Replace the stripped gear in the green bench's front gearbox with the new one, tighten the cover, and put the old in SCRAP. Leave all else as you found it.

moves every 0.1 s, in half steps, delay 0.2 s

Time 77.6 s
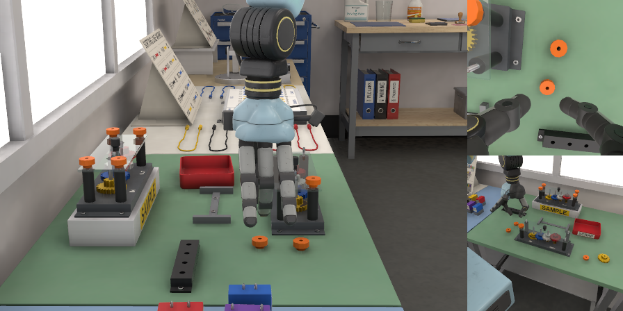C516 R510592515499600500497500400036t500470676i530622660m500529678r470618663e560432568

R543466536499604498500
R548476540499604498500
R552484544499604498500
R556496547501604497500r500503497
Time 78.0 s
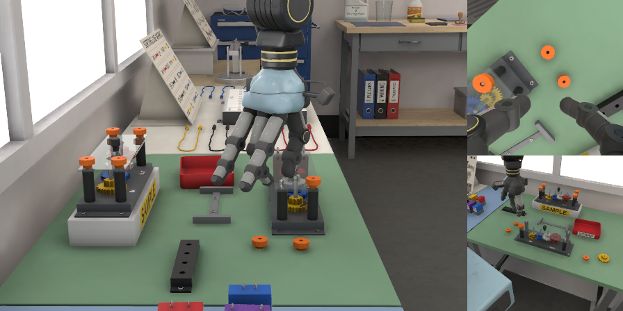C516 R518582522499600500428499430036t500470676i530622660m500529678r470619662e572419562

R559506552501602497500
R552520544502586499500r500506495
R533536527500560500500
R516542512500534500500
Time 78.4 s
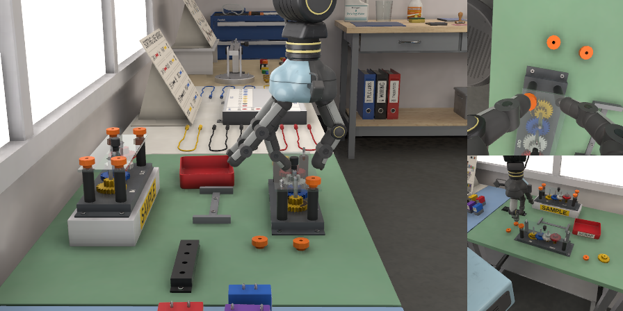C516 R529581531500600500400500499036t500469676i530622660m500529678r470618663e582411555

R505536504
R503522501502502499500
hold
hold
